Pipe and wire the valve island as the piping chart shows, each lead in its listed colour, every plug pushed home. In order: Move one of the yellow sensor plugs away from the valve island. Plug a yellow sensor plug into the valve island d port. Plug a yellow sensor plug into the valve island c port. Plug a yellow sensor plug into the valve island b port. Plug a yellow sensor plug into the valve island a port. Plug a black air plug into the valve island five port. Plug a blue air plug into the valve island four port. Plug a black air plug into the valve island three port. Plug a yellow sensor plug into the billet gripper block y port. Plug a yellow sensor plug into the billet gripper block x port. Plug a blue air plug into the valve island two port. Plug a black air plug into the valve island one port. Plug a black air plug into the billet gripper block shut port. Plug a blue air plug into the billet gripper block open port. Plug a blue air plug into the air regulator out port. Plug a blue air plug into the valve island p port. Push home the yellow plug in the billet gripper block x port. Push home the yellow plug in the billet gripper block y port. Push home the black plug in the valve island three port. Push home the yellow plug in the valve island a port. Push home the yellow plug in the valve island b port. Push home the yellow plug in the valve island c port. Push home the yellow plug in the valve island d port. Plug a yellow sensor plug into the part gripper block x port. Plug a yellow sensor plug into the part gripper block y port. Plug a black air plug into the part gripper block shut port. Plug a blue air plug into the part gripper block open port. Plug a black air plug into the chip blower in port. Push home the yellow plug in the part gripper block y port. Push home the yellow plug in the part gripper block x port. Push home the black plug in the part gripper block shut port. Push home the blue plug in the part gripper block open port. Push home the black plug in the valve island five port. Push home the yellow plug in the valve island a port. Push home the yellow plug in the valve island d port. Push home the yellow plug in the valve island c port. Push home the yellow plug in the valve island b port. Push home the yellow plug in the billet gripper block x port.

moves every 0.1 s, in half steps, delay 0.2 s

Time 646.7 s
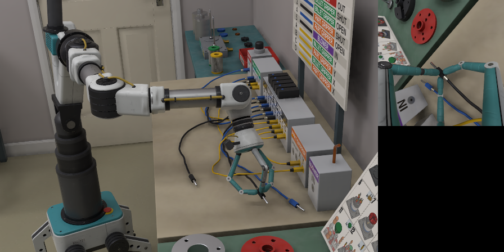C527 R538717548515583447471555578012t500489666i512505666m488505666e435644580

R479466532497458498500i483498490
R481468535497458498500
R484472538497458498500t500501500
R490476544498458499500
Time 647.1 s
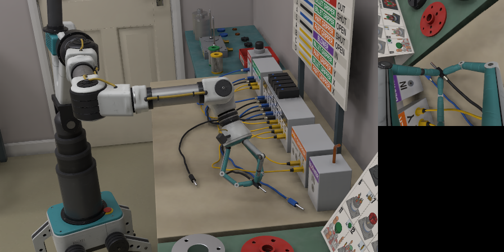C527 R536712554529582450454558567011t500490665i512505665m488505666e423643576

R493480546499456497500
R497484551501456498500
R498488554501456498500m517498490e469506496
R500490558500458500500e473508497
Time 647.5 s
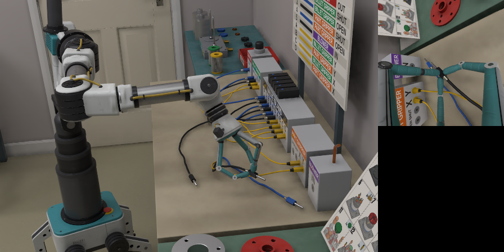C527 R536708562542581458439559552011t500490665i512505666m488505666e414642575

R502492559500458500500
R502492559500458500500
R503490557501456498500
R501490556500456500500t500500501
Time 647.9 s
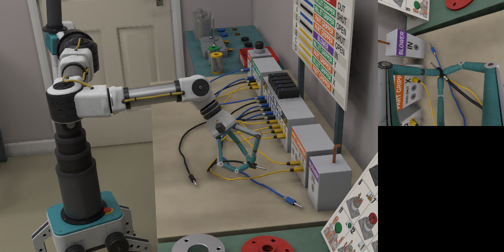C527 R538707573551581470427559535011t500490665i512506666m488506666e409643574

R503492553498458499500
R509498552493462500500
R515504546487468498500e512508501
R522508539478474497500m516498491
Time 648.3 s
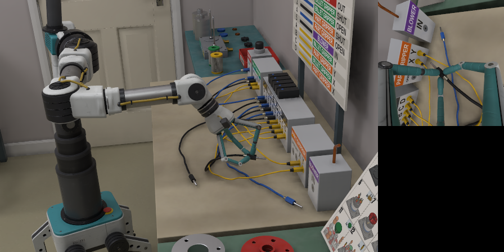C527 R539706584557580483421559515011t500490666i512505666m488506666e406643574

R528512533470478494500
R533516529466482494500
R535520526462484492500t500499500
R538520526461484493500i484499491
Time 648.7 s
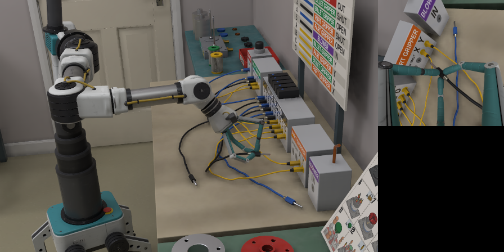C527 R544708590561577482421561494011t500490666i512505666m488506666e409643574

R539520524461486493500
R540520522466488494500t500501500i483498490
R540520519471490493500t500502500i481497489m518496489
R538520516479492496500t500503499i481497488m519496488
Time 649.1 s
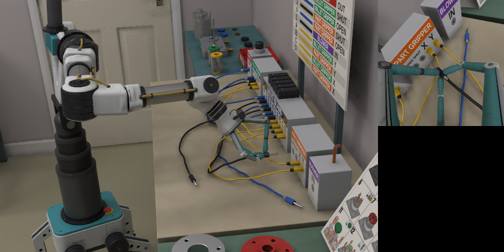C527 R551711594566569471425560472012t500489666i512505666m488506665e418642575

R534518511488496497500i482497489m518497489
R527514506494498498500t500502499m517497490
R518508505t500501500i482498490
R509502504t500510494i484492492m515492492
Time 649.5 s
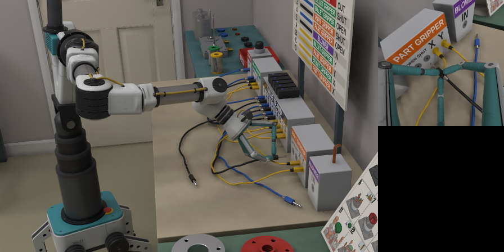C527 R558715596570564466428558462011t500490665i512505666m488506665e426643577

hold
hold
Rt500506498m516493492
Rt500504500i486494492m514493493
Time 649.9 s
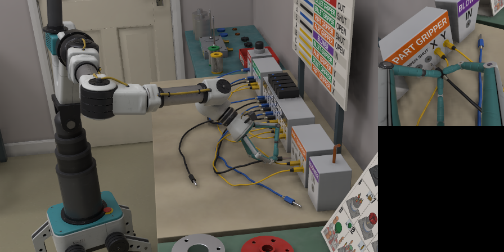C527 R560716596570563466429559462008t500494662i512504667m488505666e429643578

Rt500503500i487495492m513494493
Rt500502501i488496494m512495494
Rt500501501i490497494m510496495
Rt500499502i491497496m509497496
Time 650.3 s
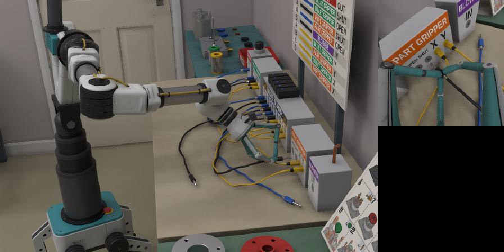C527 R560716596570563466429559462007t500495662i512504668m488505668e429643578

Ri492498496m508497496
Rt500498502i494499497m507498497
Rt500497502m506499498
Rt500497502i495500497m505499498
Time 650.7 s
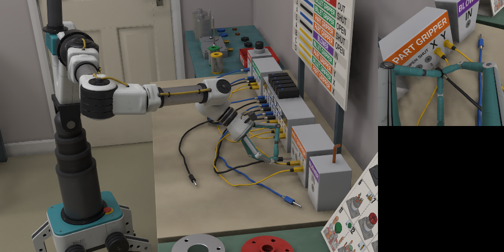C527 R560716596570563466429559462008t500494664i512504669m488505668e429643578

R498496499t500498502i496500498
Rm504499498
hold
hold
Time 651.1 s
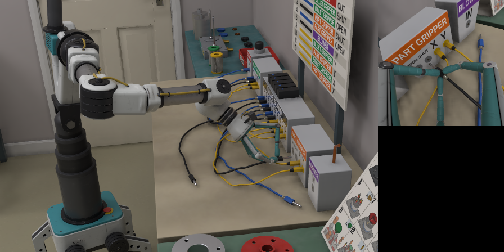C527 R560716596570563466429559462010t500491666i512504668m488505668e429643578

Ri496501498
Rm504500499
Rt500499501
R500498500
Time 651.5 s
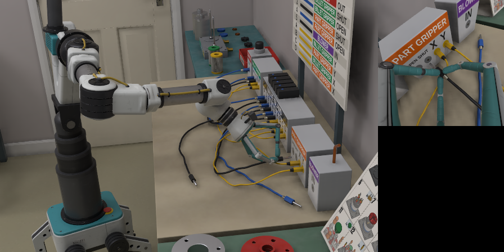C527 R561716596570563466429559462011t500491667i512505668m488505668e429643578

R506496499t500499500
R511496498i497500499
R517496497
R516496498t500501500i496499498m505499498
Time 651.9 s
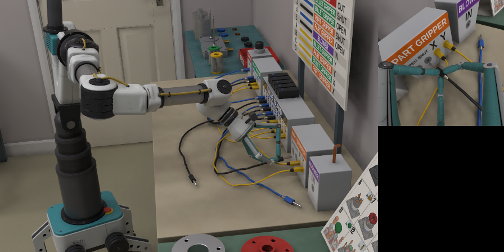C527 R561716595570563466429559462012t500490667i512505668m488506669e429643578

R514496500t500502499i495499497m505498497
R512496503501502498500
R512494503503504495500
R513494506506506494500i495499498m505498498
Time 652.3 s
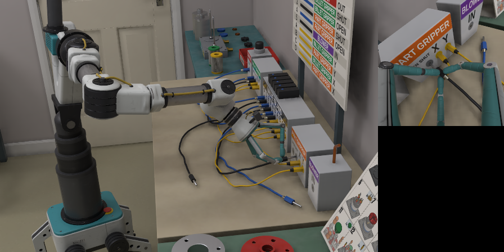C527 R564716595570563466428559462011t500491667i512505668m488506668e432644579

R512492508509508494500
R509492508508506496500
R507492507506504494500t500497501i497501499m503499499
hold
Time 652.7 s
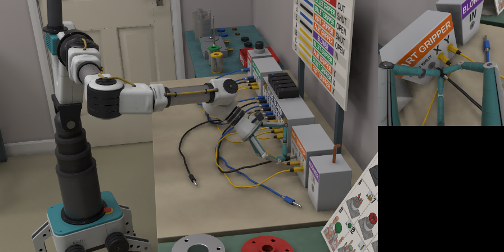C527 R566715596570563466429562467010t500492666i512505668m488506668e434644579

Ri496500499m504498499
Rt500500501i495500499
R501496503m505497498
Ri494499498
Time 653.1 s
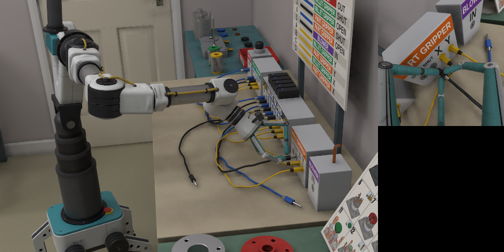C527 R567715596571562466430564469013t500489667i512506668m488507669e434644580

Rm506496497
Ri493498498
Rm507495497
Ri492498497
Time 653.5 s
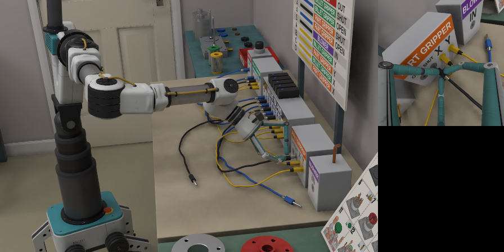C527 R567715596571562467430564469013t500489668i512507668m488507669e434644580

R501496503499500497500m508495497
R502494504501498496500t500503500i495499498m504498498
R502494504501496491500t500505500i497500499m502499499
R502492504501494488500t500505500i498500499
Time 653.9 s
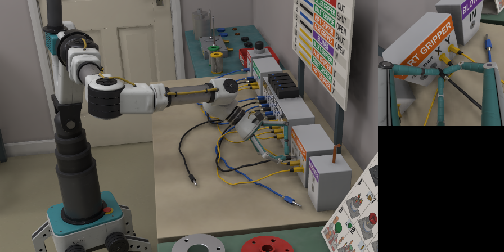C527 R567715596571562466430564469012t500489668i512506669m488507669e434644580

R504494505501494488500t500505500m502499499
R507494504501496491500t500505500m501499499
R509494504t500505500i498499499
R512496503t500503498i494496497m505496497
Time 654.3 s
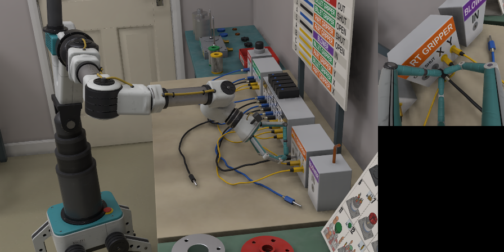C527 R568714597576557469435568467009t500496668i512507669m487508669e432644579

R515496503t500509493i484491490m515490490
R516498501t500515487i477487483m524485483
R516496501t500516488i476489483m526483481
R517496499t500513491i479491487
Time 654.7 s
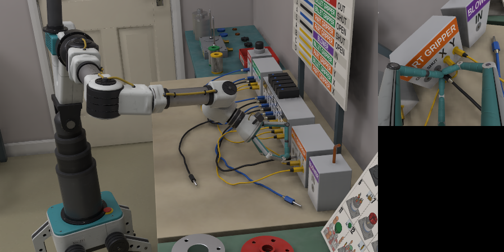C527 R570713597577557470436569467005t500502664i509502666m488510668e433644579

R517498497t500512492i480491489m518488488
R514500500i479491488m519488488
R512500501m519487488
R509498501t500513491
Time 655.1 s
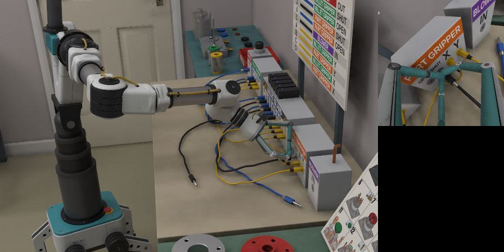C527 R573713597577557470436569467001t500504662i508501664m493505664e436644580

R504498501
Ri478491487m520487487
R503498499500500500500
hold
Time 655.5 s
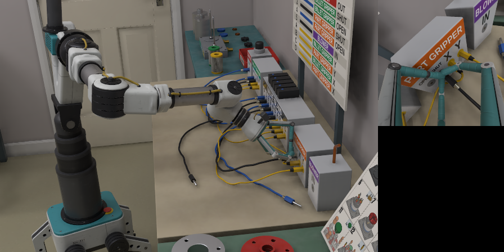C527 R574713597577556470436570467001t500504663i508501664m493505664e437645581

R502498501
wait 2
Rt500511492i480492489m518488488
R500498500t500502498i487496496m511492495
R497500501t500487504i500503502m498500502
R493500500499500502500t500482505i505506504m493503503
R489500502497498501500t500481504i505507502m493504502
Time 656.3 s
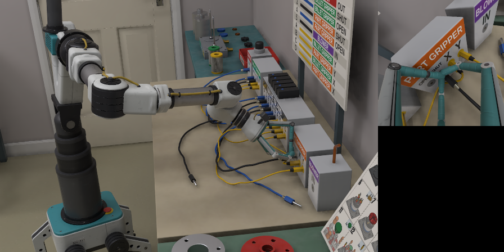C527 R574713597577556470437570467000t500503663i508501664m493505665e436645581

R484500502497496498500t500484503m493504502
R480502501493492496500t500489503m495502502
R477502502493492496500
R476502501492490494500
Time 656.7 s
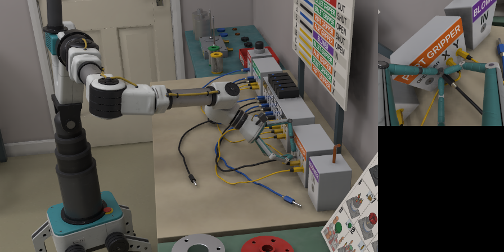C527 R573713597578555471438570464019t500483667i513507667m487508667e435644580

R474502502494490494500t500504499e477504492
R477502499494492494500t500506498m499500500
R480500501496494495500t500506498m500499500
hold
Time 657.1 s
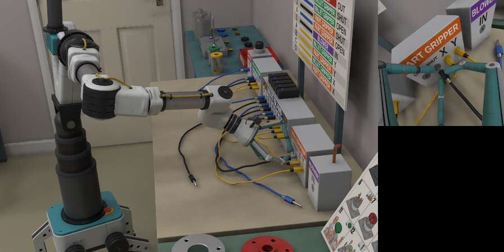C527 R569714597582551473443570458022t500480668i513507667m485509668e431644578

R493498503498498499500t500501500m501499500
hold
Rt500502500m502499500
R497498501t500502499i497499499m503499498
Rt500507496i491495495m509495495
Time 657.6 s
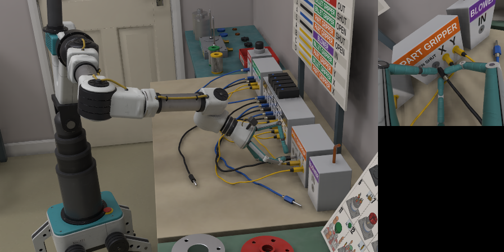C527 R568714597583549474445570456019t500484667i514507667m486508668e428644578

Rt500511493i485492491m515492491
Rt500512493i484492490m516492491
Rt500506497i485494492m514495493
Rt500496505i496501500m503501500
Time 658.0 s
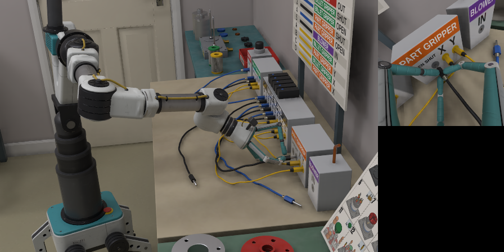C527 R568715597583549474444570456010t500492663i512504666m488504666e428644578

Rt500502501i488496495m512496495
Rt500509496i481492489m519492489
Rt500513492i479491487m521491487
Rt500510494i480491488m520491488
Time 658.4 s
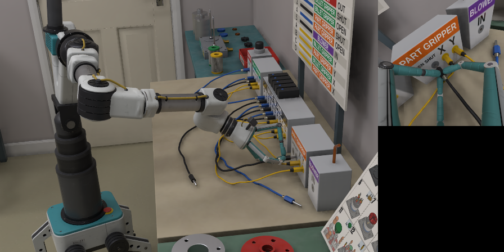C527 R567715597583549474445570456009t500492665i512504667m488504666e428644578

Rt500508496i481492489m518491489
Rt500506498i482492490m517492490
Rt500505499i483493491
Rt500504499i484493491m516493491
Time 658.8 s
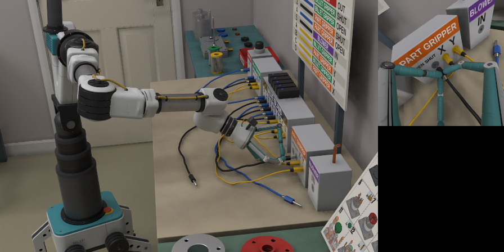C527 R567715597583549474445570456007t500496661i512505667m488505667e428644578

Rt500503499i485493491m515493491
Rt500502500i486494492m514494492
Ri487495493m513494493
Rt500501501m513495493
Rm512495493
hold
R499496502m513495493
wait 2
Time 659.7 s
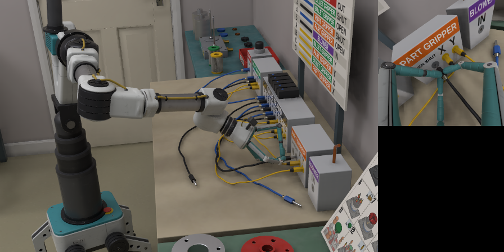C527 R567714597583549474445570456007t500496663i512505668m488505668e428644578

R499494502
hold
R502494501
R503494502
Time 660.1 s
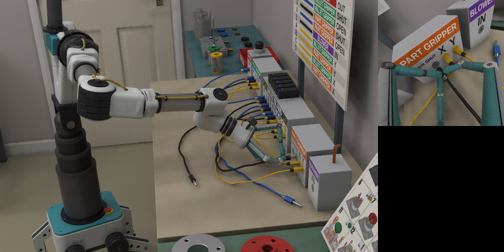C527 R567714597583549474445570456007t500496663i513505668m488505668e428644578

R508494503i488495494m512495494
R511496502
R513496502
R511496502t500501500
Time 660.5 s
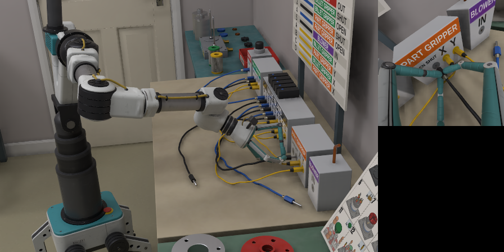C527 R568714597583549474445570456007t500496663i513505668m488505668e428644578

R508496503m511495494
hold
hold
Ri488496494
Rt500500501
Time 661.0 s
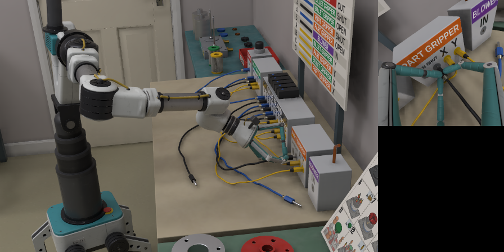C527 R569714597583549474445570456007t500496663i513505668m488505668e429644578

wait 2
Rt500502499i487494493m513494493
Ri486494493
R506498502
Rt500503499m514494493
R509498501
R511498502i486494492
R515498503
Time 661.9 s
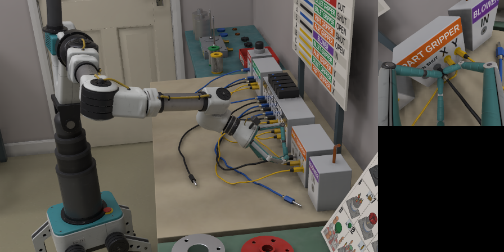C527 R570714597583549474445570456007t500497663i512505668m488505668e430644578

R517498504
R518498502
R519498503
R519498503
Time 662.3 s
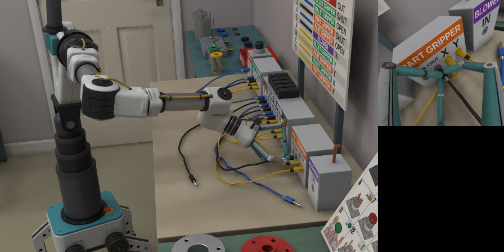C527 R571714597583549474444570456006t500498662i512506668m488506668e431644579

R515498503
R512498501
R509498501
hold
